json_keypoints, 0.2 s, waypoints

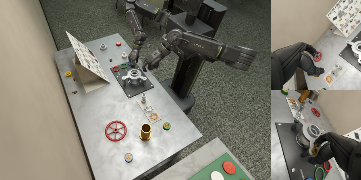R 417 -82 113, -2 -2 -100, 85 53 -2, 46, tips 13 10 105, 20 69 105, 5 69 105, -8 34 55, -18 33 50. L 473 192 336, 0 0 -100, -98 19 0, 50, tips 13 -8 105, 20 -71 105, 5 -71 105, -8 -34 56, -18 -33 51. Base. Camera 831 656 916, -29 -52 -80, -87 49 0
{"right": {"points": [418.7, -80.2, 232.6, 388.4, -99.7, 113.4, 444.9, -64.8, 111.8], "thumb": [12.6, 9.8, 104.6], "index": [20.1, 68.7, 105.1], "middle": [5.2, 69.0, 105.4], "ring": [-8.2, 34.1, 55.2], "little": [-18.0, 32.8, 49.9]}, "left": {"points": [473.4, 191.3, 456.1, 438.8, 198.3, 336.2, 507.6, 184.7, 336.0], "thumb": [12.7, -8.0, 104.7], "index": [19.8, -70.6, 105.4], "middle": [5.2, -70.7, 105.0], "ring": [-8.3, -33.8, 56.0], "little": [-18.2, -33.1, 50.6]}, "base": [0.0, 0.0, 0.000]}

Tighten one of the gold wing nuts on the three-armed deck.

{"right": {"points": [420.3, -82.0, 232.9, 403.0, -112.2, 113.4, 434.7, -53.9, 112.5], "thumb": [13.0, 9.1, 104.5], "index": [20.2, 68.7, 105.2], "middle": [5.2, 68.8, 105.4], "ring": [-8.2, 34.1, 55.3], "little": [-18.0, 32.9, 49.2]}, "left": {"points": [473.3, 191.8, 456.2, 438.9, 198.9, 336.3, 507.6, 185.4, 336.2], "thumb": [12.9, -7.7, 104.7], "index": [20.4, -71.0, 105.4], "middle": [5.2, -70.7, 104.9], "ring": [-8.4, -33.8, 56.0], "little": [-18.1, -33.0, 50.6]}, "base": [-0.1, 0.0, 0.000]}
